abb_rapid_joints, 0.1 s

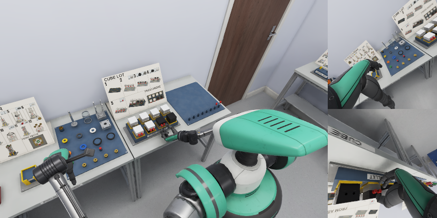R joints 63 31 -86 114 1 -61 -70, 529 32 70, 100 8 1, -3 52 -85, 28, tips 15 27 124, 25 72 127, 6 67 125, -10 41 66, -22 39 60. L joints 68 115 -41 96 112 -73 -11, 370 566 332, -1 0 -100, -100 1 1, 96, tips 15 12 123, 21 -106 124, 4 -106 125, -13 -107 122, -28 -104 102. Torso joints 229. Base. Camera -69 468 1017, 57 -39 -72, -52 -85 6
T_ROB_R: MoveAbsJ [63.1,31.0,-86.3,114.1,1.3,-61.1,-70.1], vmax, fine, tool0;
T_ROB_R: g_MoveTo 27.8;
T_ROB_R: Set_thumb [14.8,26.6,124.3];
T_ROB_R: Set_index [25.1,71.8,127.1];
T_ROB_R: Set_middle [5.8,66.9,125.3];
T_ROB_R: Set_ring [-9.9,40.7,65.6];
T_ROB_R: Set_little [-21.5,39.2,59.5];
T_ROB_L: MoveAbsJ [68.2,115.1,-41.1,96.1,112.2,-73.3,-11.2], vmax, fine, tool0;
T_ROB_L: g_MoveTo 96.0;
T_ROB_L: Set_thumb [15.1,12.0,123.1];
T_ROB_L: Set_index [21.1,-105.7,124.2];
T_ROB_L: Set_middle [4.0,-106.2,125.3];
T_ROB_L: Set_ring [-12.5,-106.9,121.5];
T_ROB_L: Set_little [-28.1,-104.4,102.2];
Set_torso [228.9];
Set_base [0.0,0.0,0.0];

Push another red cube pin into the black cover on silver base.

T_ROB_R: MoveAbsJ [62.0,35.8,-83.4,118.6,5.7,-62.3,-67.3], vmax, fine, tool0;
T_ROB_R: g_MoveTo 26.4;
T_ROB_R: Set_thumb [14.8,26.3,124.3];
T_ROB_R: Set_index [24.1,67.8,126.1];
T_ROB_R: Set_middle [5.8,67.0,125.3];
T_ROB_R: Set_ring [-10.0,41.0,65.4];
T_ROB_R: Set_little [-20.9,39.2,58.9];
Set_base [-0.2,0.0,0.0];
